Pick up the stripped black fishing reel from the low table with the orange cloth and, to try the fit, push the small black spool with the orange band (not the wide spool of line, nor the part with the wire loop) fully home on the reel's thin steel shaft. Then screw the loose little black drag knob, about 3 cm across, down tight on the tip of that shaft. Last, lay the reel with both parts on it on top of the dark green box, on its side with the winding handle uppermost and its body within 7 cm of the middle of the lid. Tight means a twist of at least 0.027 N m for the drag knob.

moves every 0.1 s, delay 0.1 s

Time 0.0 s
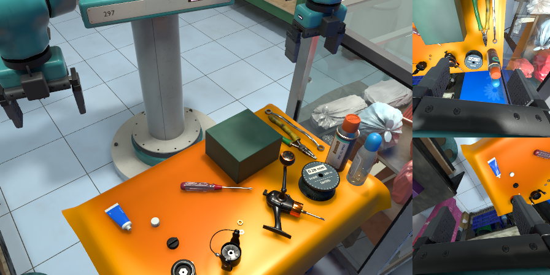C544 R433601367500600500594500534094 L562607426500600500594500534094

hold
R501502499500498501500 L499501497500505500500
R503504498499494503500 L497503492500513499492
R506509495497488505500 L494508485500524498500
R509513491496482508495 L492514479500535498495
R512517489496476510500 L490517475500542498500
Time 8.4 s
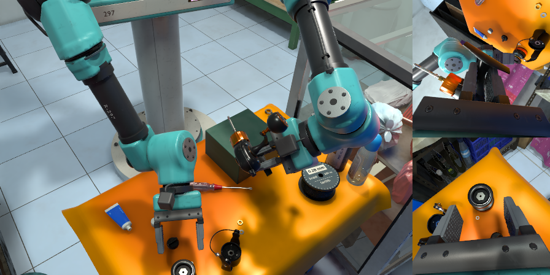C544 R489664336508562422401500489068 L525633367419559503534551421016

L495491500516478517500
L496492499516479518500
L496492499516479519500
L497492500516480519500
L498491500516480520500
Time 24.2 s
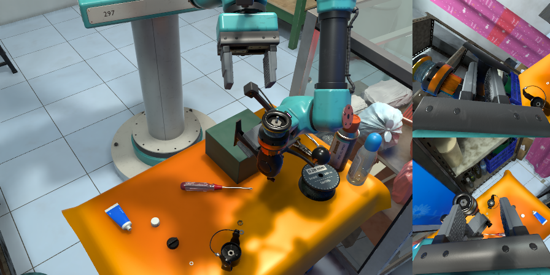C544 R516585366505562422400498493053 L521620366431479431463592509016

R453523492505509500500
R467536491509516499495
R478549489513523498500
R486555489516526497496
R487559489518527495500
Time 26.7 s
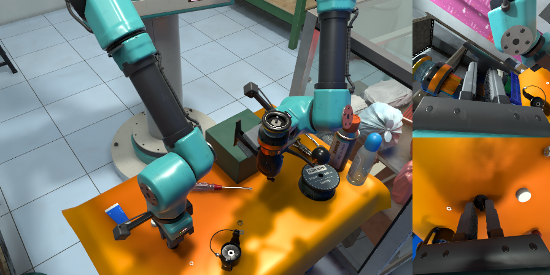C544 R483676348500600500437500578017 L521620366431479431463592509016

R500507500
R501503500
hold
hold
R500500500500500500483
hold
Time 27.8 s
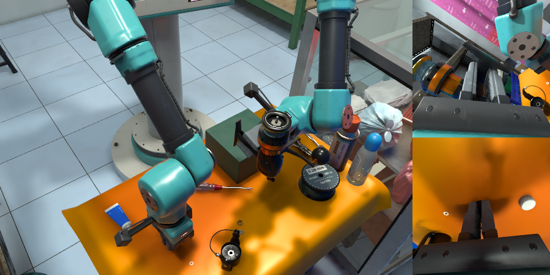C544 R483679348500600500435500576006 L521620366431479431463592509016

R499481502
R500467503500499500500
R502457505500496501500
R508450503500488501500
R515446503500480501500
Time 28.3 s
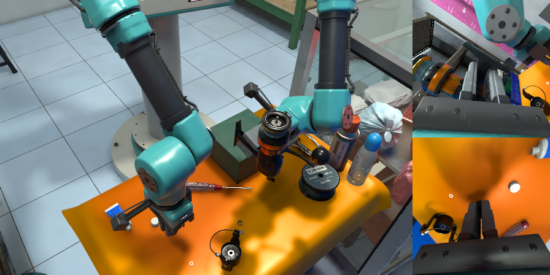C544 R483663350499600499432500573007 L521620366431479431463592509016

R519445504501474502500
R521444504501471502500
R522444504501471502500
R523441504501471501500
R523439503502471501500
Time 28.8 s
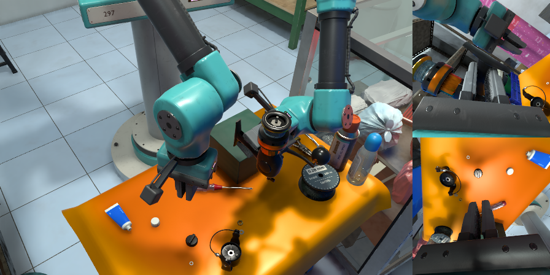C544 R494633352497600499405497531007 L521620366431479431463592509016

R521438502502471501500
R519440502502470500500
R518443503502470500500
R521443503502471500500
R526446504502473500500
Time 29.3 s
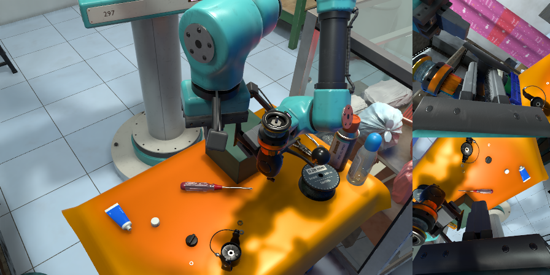C544 R505601354496600500403497476000 L521620366431479431463592509016

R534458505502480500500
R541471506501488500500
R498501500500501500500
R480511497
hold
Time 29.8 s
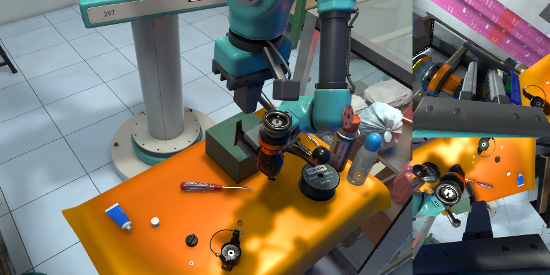C544 R516586356496600501411497454000 L521620366431479431463592509016

hold
R499501499 L500500500
R499501500500500500514
R496506499500504500506 L500498501
R491514498499511500510 L501496503
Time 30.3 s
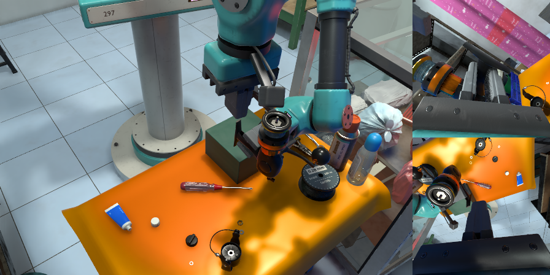C544 R513588355496600501410497457003 L521620366431479431463592509016

R483526495499521499500 L503494506
R475536493499531499512 L505492509
R470543492499537499500 L505491510
R471543494499538499504 L506491511
R473547494499535499500 L506491512
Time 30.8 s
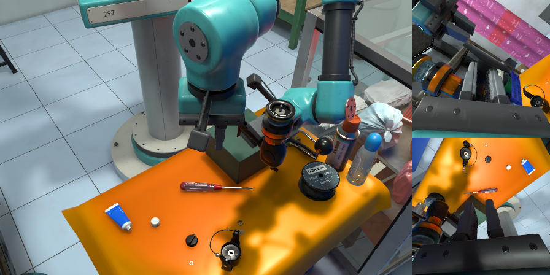C544 R501605352498600501400498506021 L523616370431479431463592509016

R478548493499529499500 L506490512
R486551495499518499500 L504493509
R494556499500508499500 L503494507
R499557501500502500500 L501497505
R499557501
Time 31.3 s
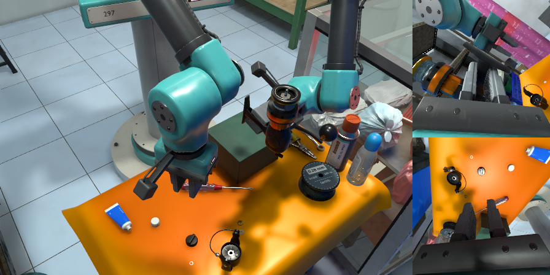C544 R493633349500600500409500542021 L525612375431479431463592509016

R499556500
R499559501
R498555500
R500546499
R501534499
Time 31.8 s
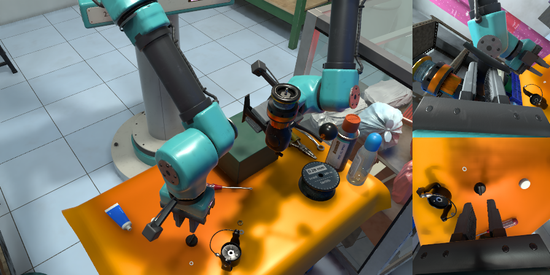C544 R493663350500600501409499542021 L525612375431479431463592509016

R501521499
R501510498
hold
hold
hold
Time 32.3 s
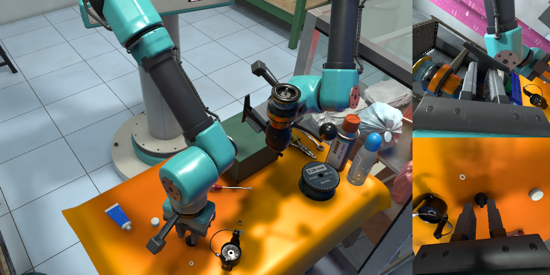C544 R493671349500600500409500542021 L525612375431479431463592509016

hold
R501505501500502500503
R502511501500504500496
R501516501500505500500
R500516501500504500500
R500512500
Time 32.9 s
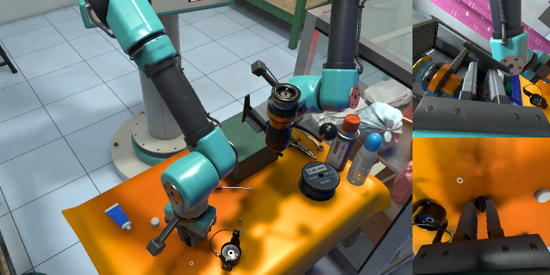C544 R494676349500600500412500547017 L525612375431479431463592509016

R500507501
hold
R500501500
hold
R500500500500500500483
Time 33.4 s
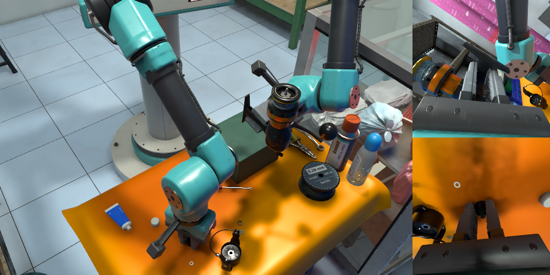C544 R494679349500600500412500548017 L525612375431479431463592509016

hold
hold
hold
hold
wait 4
R500493502
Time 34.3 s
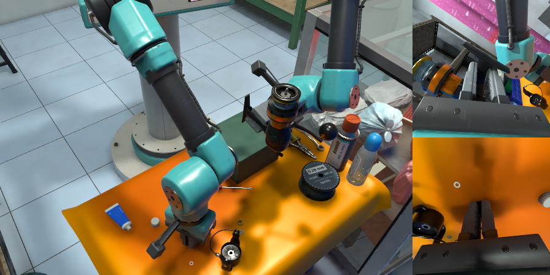C544 R494679349500600500412500547006 L525612375431479431463592509016

R499483503
R500469504
R500459506500497500500
R500449504500492500500
R500443502500487500500
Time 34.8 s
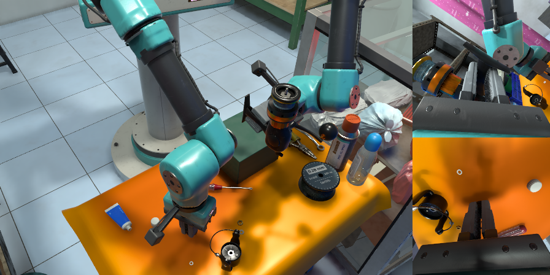C544 R494667351500600500411500546006 L525612375431479431463592509016

R501441501501482500500
R501441501501480500500
R501438500500479500500
R504437501500479500500
R510441504501480501500
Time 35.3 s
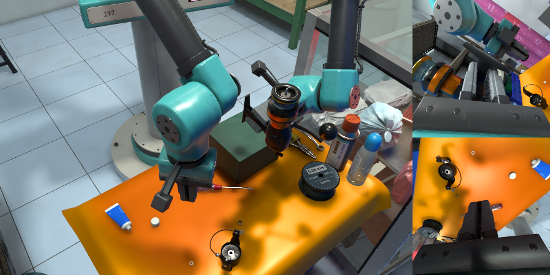C544 R494635352500600499401500515006 L525612375431479431463592509016

R516445506501480501500
R521446507501480501500
R524447508501480502500
R527449510501481502500
R529449511501481501500
